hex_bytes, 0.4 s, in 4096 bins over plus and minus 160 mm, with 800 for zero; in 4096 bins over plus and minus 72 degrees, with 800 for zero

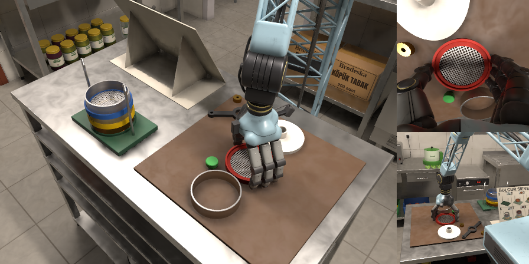R 136 685 604, 0 100 -1, 37 -1 -93, 129, tips 0 -79 176, 30 68 178, 0 74 178, -30 67 178. Base. Camera 718, 0 69 72, 100 1 0

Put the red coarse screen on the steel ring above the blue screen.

7F07FF6FF800800800402800800800800800800800800800800800800800800800
